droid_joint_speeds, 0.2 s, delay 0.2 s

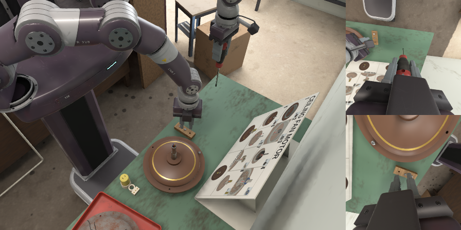R joints -50 64 19 65 0 32 106, 372 177 75, 0 0 -100, -83 -56 0, 21. L joints 31 12 33 101 0 34 146, 361 370 271, 0 0 -100, 5 100 0, 33. Torso joints 853. Base. Camera 679 -282 865, -38 47 -80, 78 63 0

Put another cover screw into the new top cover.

[-0.12, -0.03, 0.06, 0.06, 0.03, -0.09, -0.60, 0.78, 0.00, 0.00, 0.00, 0.00, 0.00, 0.00, 0.00, 0.75, 0.000, 0.000, 0.000, 0.00]
